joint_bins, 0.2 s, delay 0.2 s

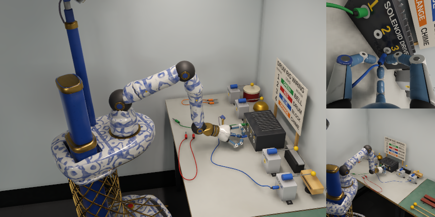R joints 31 60 1 116 -5 -63 59, 593 -280 39, 84 -39 -38, -19 -87 46, 24, tips 0 -20 132, 17 10 132, -18 10 132. Torso joints 537. Base. Camera -484 -1413 1188, 41 75 -53, 86 -51 -6

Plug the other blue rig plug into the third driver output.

128 128 128 128 128 128 128 29 128 132 128 125 126 128 132 126 128 128 128 128 128
